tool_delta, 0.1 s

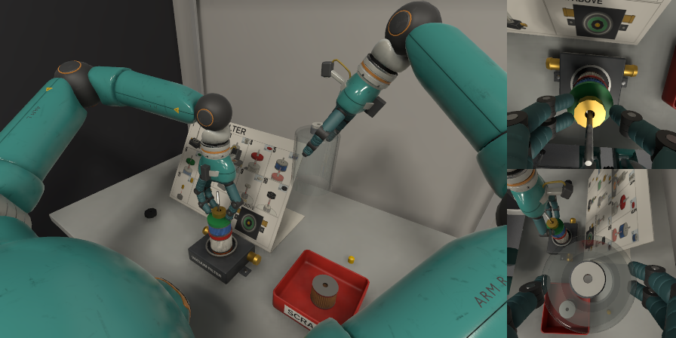R 134 227 519, -42 87 27, 53 -1 85, 82, tips 0 -53 145, 12 47 147, -12 46 147. L -78 406 518, -1 100 -1, 82 0 -57, 38, tips 0 28 145, 12 -27 146, -12 -27 146. Base. Camera 563, 0 50 87, 100 0 0

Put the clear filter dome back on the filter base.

R501500498500500500485t500520499i500486499m500485499 L501500499499500441501t500500500i500500500m500499500 B500500500
